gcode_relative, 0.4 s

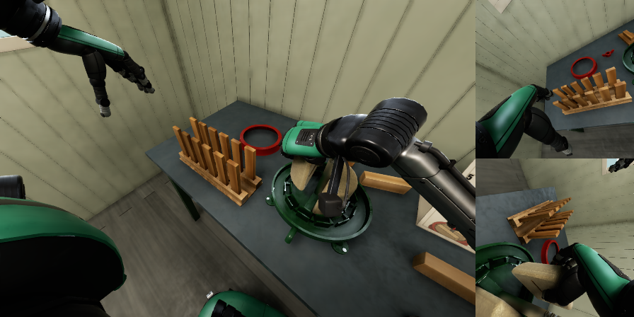R 480 18 220, 55 -17 -82, 23 97 -5, 49, tips 15 8 125, 22 71 125, 4 74 126, -13 75 122, -28 74 109. L 379 402 374, 0 0 -100, -100 0 0, 96, tips 15 12 123, 21 -106 124, 4 -106 125, -13 -107 122, -28 -104 102. Base. Camera 156 35 516, 64 32 -70, 39 -92 -7

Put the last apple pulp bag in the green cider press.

T1 G91 G1 X-0.3 Y-5.9 Z-22.7 A0.0 B0.0 C0.0 S34.5
